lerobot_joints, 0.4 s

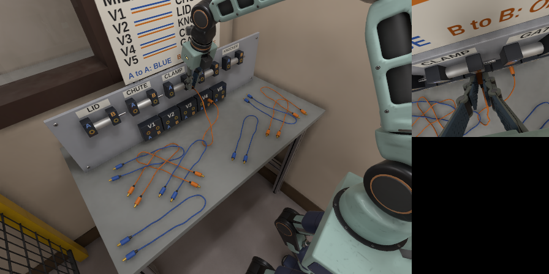R joints 27 33 28 85 -24 44 18, 672 -97 995, 38 -8 -92, -18 -98 1, 12. Torso joints 303. Camera 179 384 1420, 46 -51 -72, -77 -64 -4
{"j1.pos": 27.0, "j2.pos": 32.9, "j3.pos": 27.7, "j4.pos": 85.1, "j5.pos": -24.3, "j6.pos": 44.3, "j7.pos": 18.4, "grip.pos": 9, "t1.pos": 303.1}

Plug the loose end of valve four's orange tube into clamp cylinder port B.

{"j1.pos": 27.3, "j2.pos": 31.2, "j3.pos": 27.4, "j4.pos": 87.9, "j5.pos": -24.5, "j6.pos": 41.3, "j7.pos": 19.0, "grip.pos": 0, "t1.pos": 303.2}
